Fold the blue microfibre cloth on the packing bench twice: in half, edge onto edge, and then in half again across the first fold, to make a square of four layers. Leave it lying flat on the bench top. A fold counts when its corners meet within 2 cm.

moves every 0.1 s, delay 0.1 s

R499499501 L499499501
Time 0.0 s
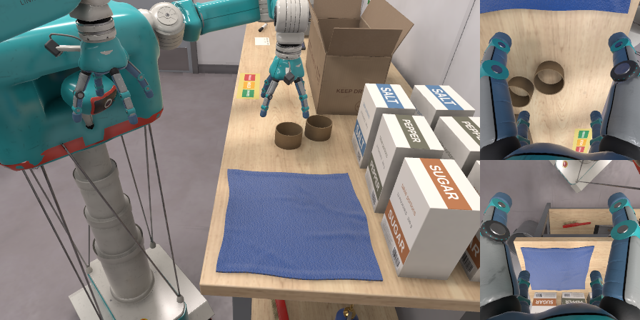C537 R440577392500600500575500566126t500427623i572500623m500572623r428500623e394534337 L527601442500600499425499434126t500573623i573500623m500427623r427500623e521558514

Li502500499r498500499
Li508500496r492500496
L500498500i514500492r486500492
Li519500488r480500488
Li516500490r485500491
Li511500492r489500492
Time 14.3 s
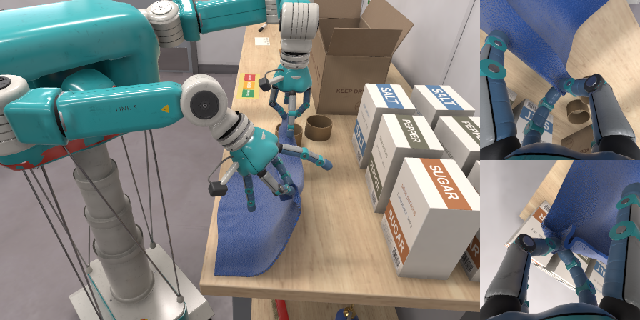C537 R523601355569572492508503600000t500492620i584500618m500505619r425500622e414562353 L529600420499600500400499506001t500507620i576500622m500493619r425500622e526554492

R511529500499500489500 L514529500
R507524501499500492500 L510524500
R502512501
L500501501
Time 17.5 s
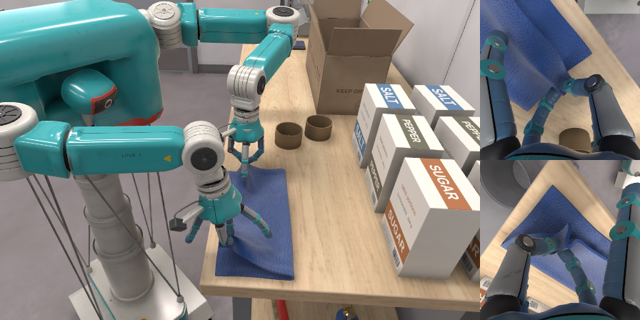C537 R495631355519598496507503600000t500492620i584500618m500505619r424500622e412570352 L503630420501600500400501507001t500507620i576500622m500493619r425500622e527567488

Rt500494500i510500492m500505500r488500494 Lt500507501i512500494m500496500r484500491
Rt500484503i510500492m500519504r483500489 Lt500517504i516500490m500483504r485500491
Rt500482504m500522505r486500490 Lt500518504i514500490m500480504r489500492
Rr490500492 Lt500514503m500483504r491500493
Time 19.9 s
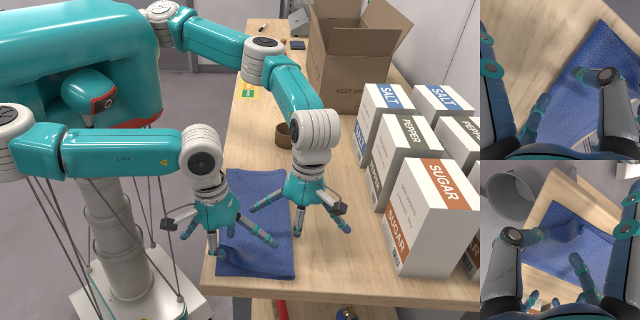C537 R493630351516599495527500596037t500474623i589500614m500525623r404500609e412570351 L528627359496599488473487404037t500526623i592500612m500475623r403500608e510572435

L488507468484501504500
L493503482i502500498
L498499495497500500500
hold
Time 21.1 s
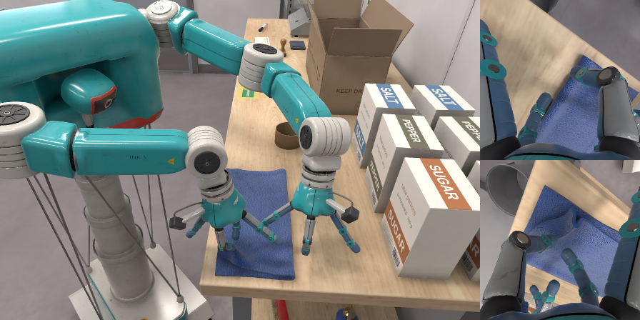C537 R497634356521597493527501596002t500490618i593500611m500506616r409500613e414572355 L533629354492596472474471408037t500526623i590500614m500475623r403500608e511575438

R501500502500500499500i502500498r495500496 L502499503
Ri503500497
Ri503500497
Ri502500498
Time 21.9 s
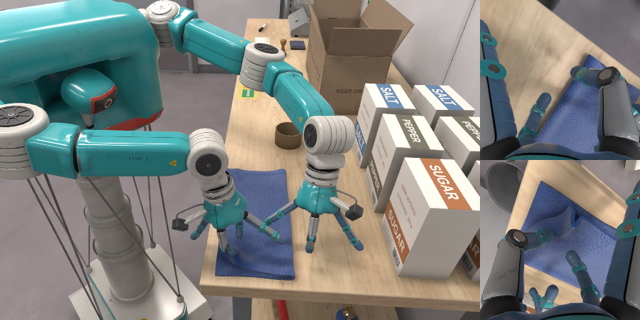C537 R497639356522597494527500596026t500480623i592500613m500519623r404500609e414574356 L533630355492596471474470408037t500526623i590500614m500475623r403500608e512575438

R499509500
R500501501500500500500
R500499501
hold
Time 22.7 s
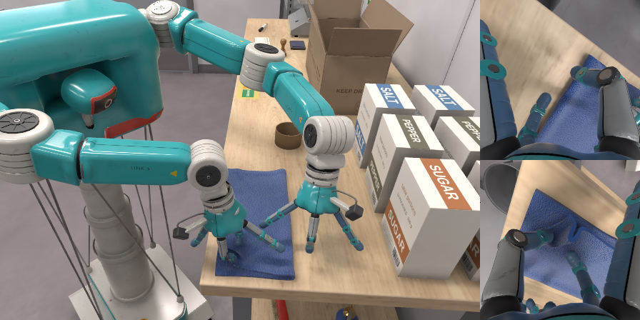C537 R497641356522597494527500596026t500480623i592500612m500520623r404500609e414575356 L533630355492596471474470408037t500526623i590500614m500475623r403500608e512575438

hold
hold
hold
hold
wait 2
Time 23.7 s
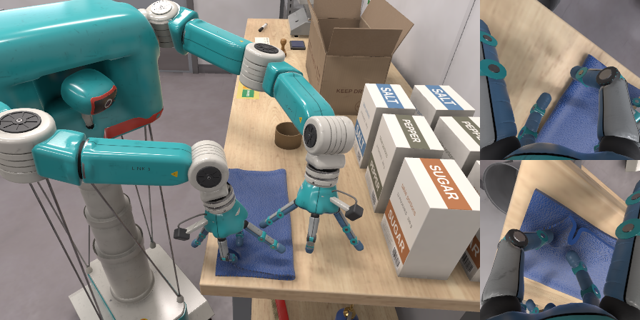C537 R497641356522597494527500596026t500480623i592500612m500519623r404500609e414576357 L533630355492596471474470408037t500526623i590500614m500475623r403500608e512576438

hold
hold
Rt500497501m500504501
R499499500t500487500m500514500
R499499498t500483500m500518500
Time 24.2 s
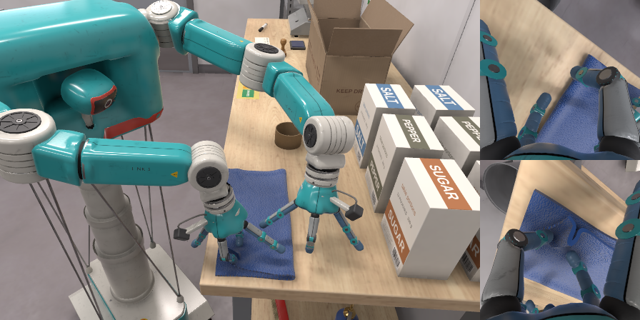C537 R497641356522597494527500596031t500477623i592500612m500522623r404500609e414576357 L533630355492596471474470408037t500526623i590500614m500475623r403500608e512576438

R499499497t500483500m500517500
R499499497t500488500m500513500
R498499498t500497500m500507500
R498499498t500511498i503500497m500487497r501500500
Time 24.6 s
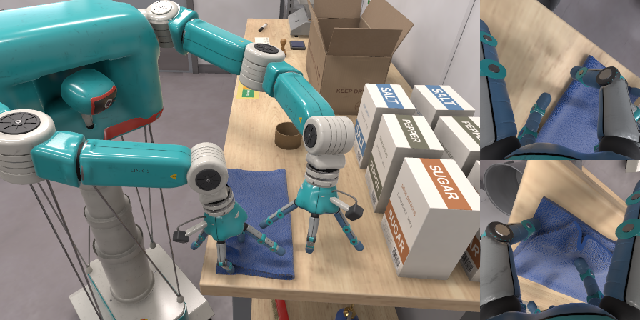C537 R497641354522597494527500596064t500461623i592500612m500538623r404500609e414576356 L533630355492596471474470408037t500526623i590500614m500475623r403500608e512576438

R499499498t500524493i501500499m500469489r503500502
R499499498t500532486i499500501m500456478r505500504
R499499498t500525488i497500503m500465480r505500504
R499499498t500511497i495500503m500486495r505500503
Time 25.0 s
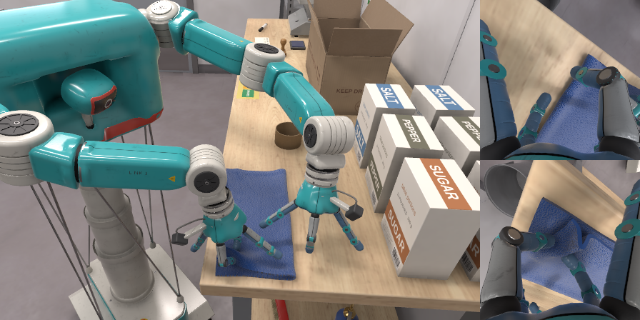C537 R497642353522597494527500596001t500489614i590500614m500504610r411500615e414576356 L533630355492596471474470408037t500526623i590500614m500475623r403500608e512576438

R499499499t500500504i495500504m500501506r504500503
Rt500497504i495500503m500506507
Rt500500503i494500503m500505507
Ri496500502
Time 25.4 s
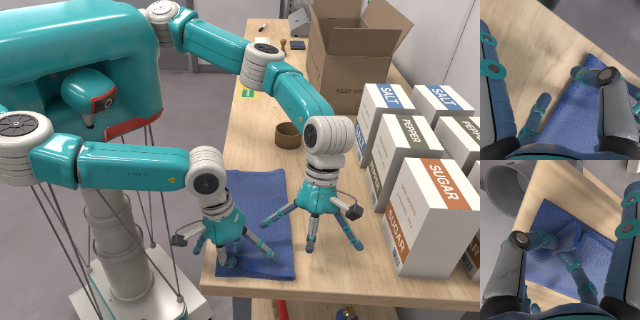C537 R497642353522597494527500596008t500486619i583500618m500508617r416500618e414576356 L533630355492596471474470408037t500526623i590500614m500475623r403500608e512576438

Rt500501502i497500502m500501503r498500499
Rt500501502i499500500m500500503r497500498
R499498500i502500499m500501502r495500497
R499498499t500500501i505500497m500501502r495500496
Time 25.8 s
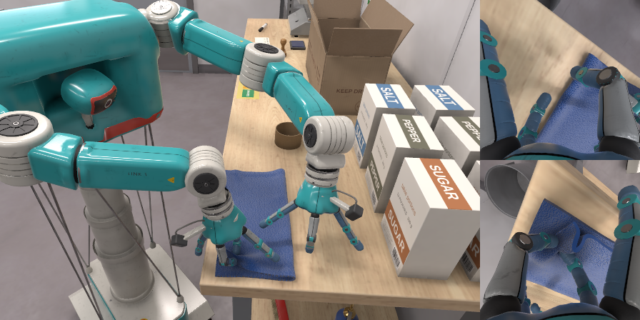C537 R497642353522597494527500596007t500488622i581500619m500509621r414500617e414576356 L533630355492596471474470408037t500526623i590500614m500475623r403500608e512575438

R499497498i507500496r495500496
R498497497t500499501i507500495m500501501r495500496
R498497497i506500496r494500495
R498497497i505500496m500501500r494500495
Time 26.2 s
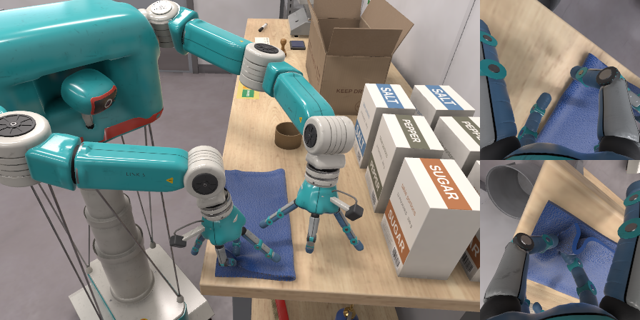C537 R496641351522597494527500596009t500487623i589500615m500511622r412500615e413576355 L533630355492596471474470408037t500526623i590500614m500475623r403500608e512576438

R498497497i504500497
R498497497r495500496
R499497498i502500498r495500496
R499497499
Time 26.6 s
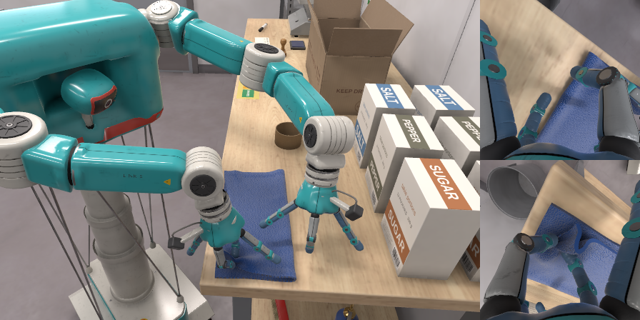C537 R496640350522597494527500596011t500487623i592500612m500512622r408500613e413576354 L533630355492596471474470408037t500526623i590500614m500475623r403500608e512576438

Ri502500499r497500497
R499498500
hold
hold
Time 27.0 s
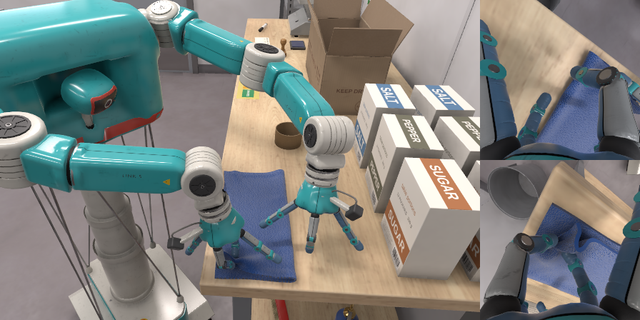C537 R496640350522597494527500596011t500487623i594500610m500512622r408500612e413575354 L533630355492596471474470408037t500526623i590500614m500475623r403500608e512576438

R499499499r498500498
R498499498t500498500m500502500r498500498
R498499497t500492501i501500499m500508501r498500498
R499499497t500487501i502500498m500514501
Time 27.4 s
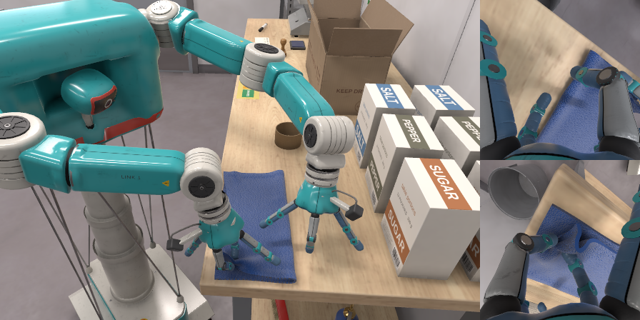C537 R495640349522597494527500596016t500485623i594500610m500514623r410500614e412575353 L533630355492596471474470408037t500526623i590500614m500475623r403500608e512576438

R499499498t500487500m500514500
R498499499r496500497
R498498498m500505500
R498498497t500499500
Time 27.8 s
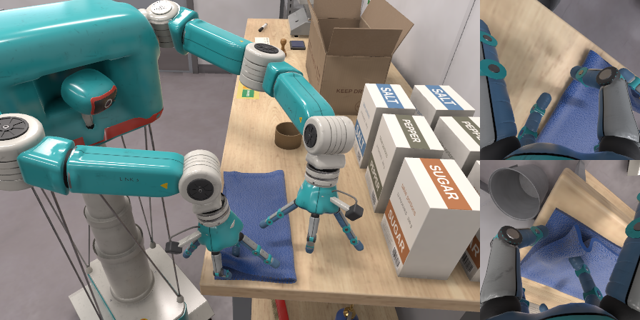C537 R495640347522597494527500596041t500472623i596500609m500527623r409500613e412576353 L533630355492596471474470408037t500526623i590500614m500475623r403500608e512576438

R499498497r497500497
R499498498r497500497
R499498499r497500497
hold
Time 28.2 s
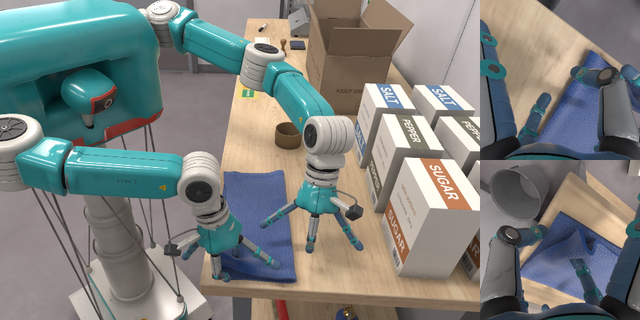C537 R495640346522597494527500596042t500472623i596500609m500527623r408500612e412576352 L533630355492596471474470408037t500526623i590500614m500475623r403500608e512576438

Rr494500495
R499499501
Rr497500497
R499498501r498500498
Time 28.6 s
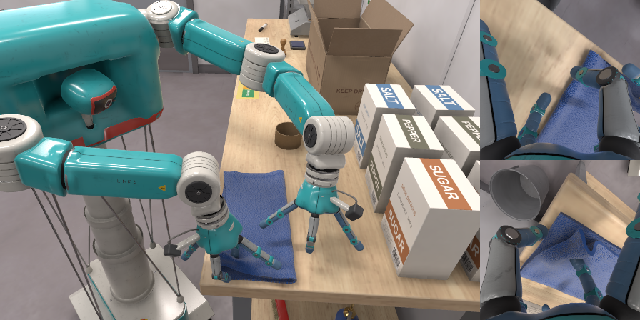C537 R495640346522597494527500596042t500472623i596500609m500527623r404500609e412576352 L533630355492596471474470408037t500526623i590500614m500475623r403500608e512576438

R499492502
R497485503
R492483501
R487485499
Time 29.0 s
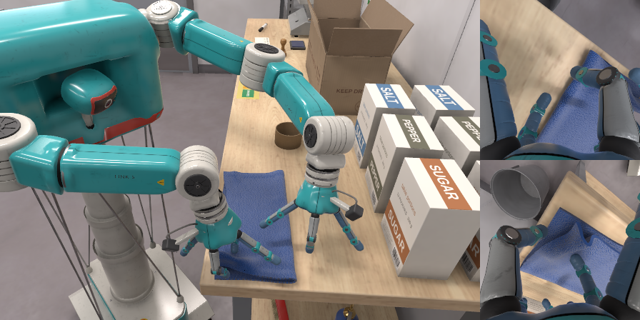C537 R493636347522597493527500596042t500472623i596500608m500527623r405500610e410573349 L533630355492596471474470408037t500526623i590500614m500475623r403500608e512575438

R487491497
R490496497
R495499499
hold
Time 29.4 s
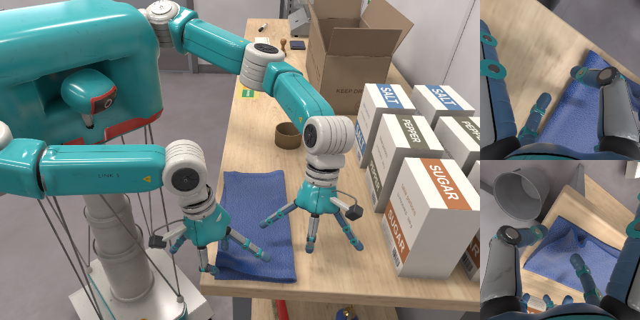C537 R490634345522597494527500596042t500472623i596500608m500527623r405500610e406572343 L533630355492596471474470408037t500526623i590500614m500475623r403500608e512576438

hold
R499498501
hold
R499499500t500501500r498500498
R497501500t500507498i499500501m500491497r499500499
R495504498t500502500i501500500m500498500r498500498
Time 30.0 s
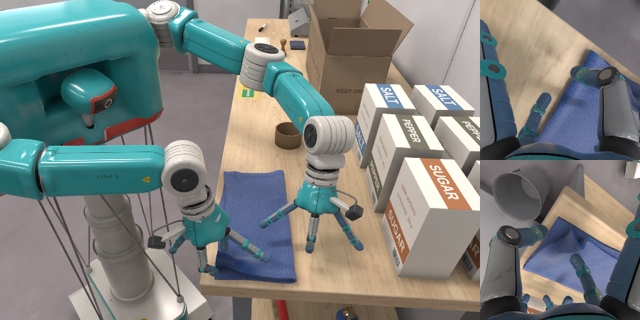C537 R489634345522597494527500596038t500474623i596500609m500526623r406500610e406572343 L533630355492596471474470408037t500526623i590500614m500475623r403500608e512576438

R495505495t500508497i498500502m500488496r499500499
R496505493t500499501i500500499m500502501r498500498
R498506493t500498501r497500497
R499507494i502500498
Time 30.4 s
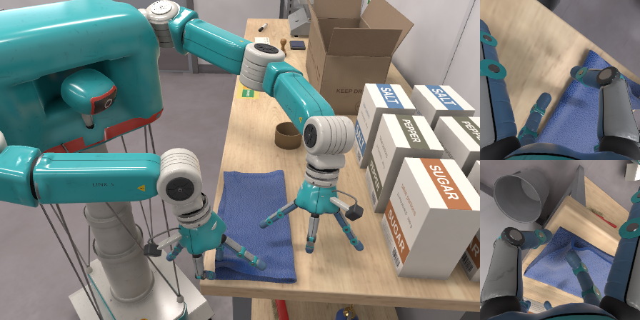C537 R488637342522597494527500596032t500477623i594500611m500522622r406500611e404574341 L533630355492596471474470408037t500526623i590500614m500475623r403500608e512575438

R499506495i502500498m500503501
R499505495i502500498
R499503495
R499502495
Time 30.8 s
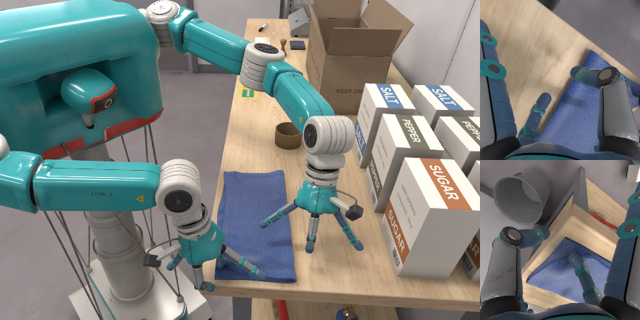C537 R487640340522597494527500596036t500475623i593500612m500525623r406500611e404576342 L533630355492596471474470408037t500526623i590500614m500475623r403500608e512576438

R499500494i502500498
R499498494
R499494495i502500498
R500489498i504500496
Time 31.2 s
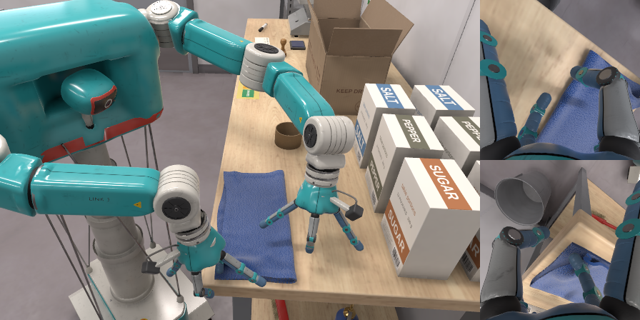C537 R487640337522597494527500596036t500475623i592500613m500525623r406500611e404576342 L533630355492596471474470408037t500526623i590500614m500475623r403500608e512576438

R503482506
R507477516
R513479528501499502500e516486518
R516485534501499504500
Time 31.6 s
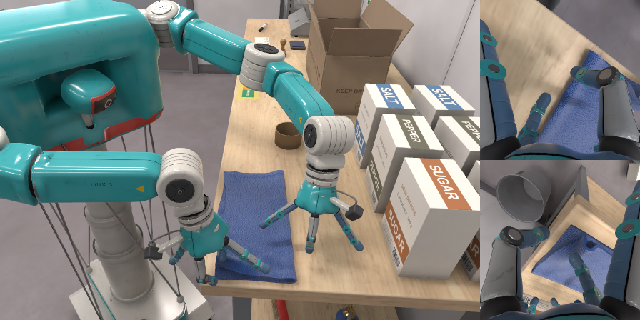C537 R491632343521598495527500596036t500475623i592500612m500525623r406500611e408571345 L533630355492596472474471408037t500526623i590500614m500475623r403500608e512575438

R511491524
R503496509
hold
hold
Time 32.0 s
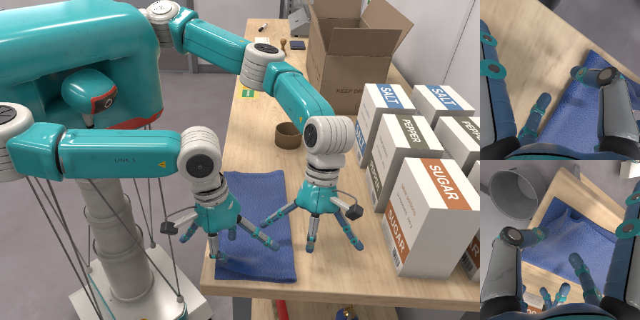C537 R493630349518598495527500596036t500475623i592500612m500525623r406500611e412570350 L533630355492596472474471408037t500526623i590500614m500475623r403500608e512575438

R488500504500500498500
R475501506499500496500
R467503505499500495500
R462506508498500493500
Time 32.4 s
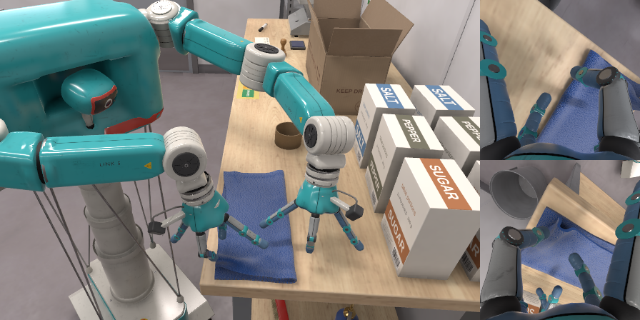C537 R485631351523597494527500596036t500475623i592500612m500525623r406500611e403570339 L533630355492596472474471408037t500526623i590500614m500475623r403500608e512575438

R459511512498500492500
R462517512498499492500
R468522510498499492500
R477526509498500492500e479515489
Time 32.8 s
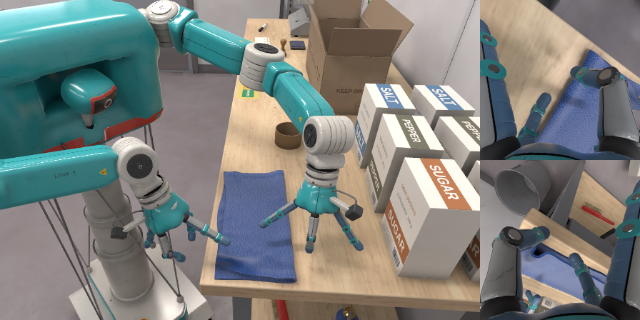C537 R470639355536593491526500597036t500475623i592500612m500525623r406500611e388574327 L533630355492596472474471408037t500526623i590500614m500475623r403500608e512575438

R483529507498500493500
R488532505499500494500
R492530503499500495500
R496518502499500497500
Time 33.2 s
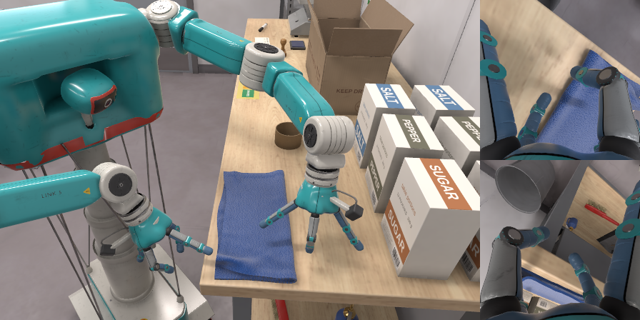C537 R465652357544589489526499597036t500475623i592500612m500525623r406500611e382583325 L533630355492596472474471408037t500526623i590500614m500475623r403500608e512575438

hold
R500499501
hold
R500499500
R504501499
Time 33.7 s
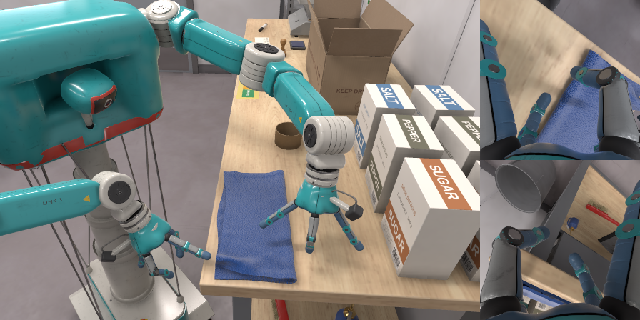C537 R464654357545589488526500597036t500475623i592500612m500525623r406500611e382584326 L533630355492596471474470408037t500526623i590500614m500475623r403500608e512575438

R509503499
R511503499
R511500498499500499500
R510498499
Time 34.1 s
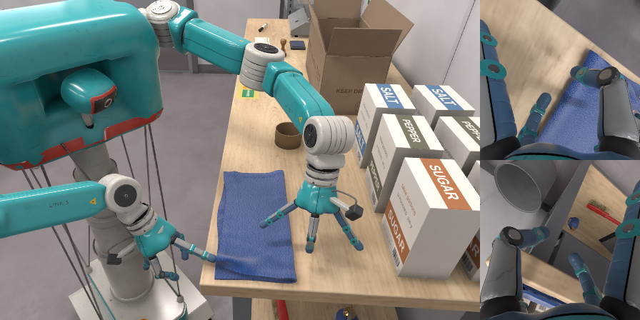C537 R468656356545588488526500597036t500475623i592500612m500525623r406500611e385585328 L533630355492596471474470408037t500526623i590500614m500475623r403500608e512575438

R509497499
R507495498
R503492498
R501492495
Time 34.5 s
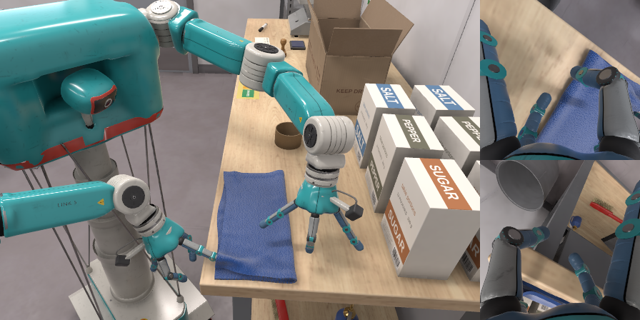C537 R472654355546588488526500597036t500475623i592500612m500525623r406500611e387584329 L533630355492596471474470408037t500526623i590500614m500475623r403500608e512575438

R500495491
R499498488
R497500487
R496501485
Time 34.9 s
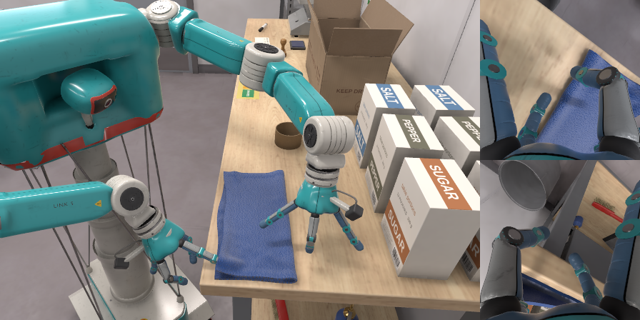C537 R472653351546588488526500597036t500475623i592500612m500525623r406500611e385583327 L533630355492596471474470408037t500526623i590500614m500475623r403500608e512575438

R495501484
R494500483
R494498485
R496497490
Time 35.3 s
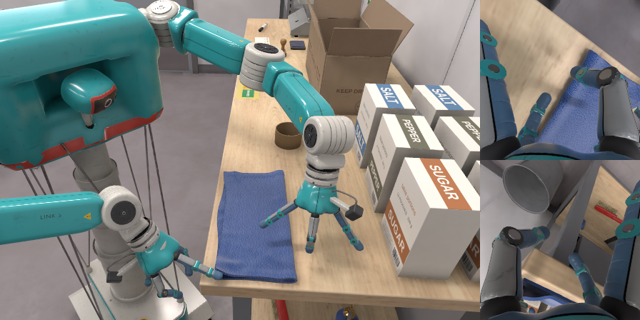C537 R470654344546588488526500597036t500475623i592500612m500525623r406500611e381583325 L533630355492596471474470408037t500526623i590500614m500475623r403500608e512575438

hold
hold
hold
R503478503501500505500 L496498498
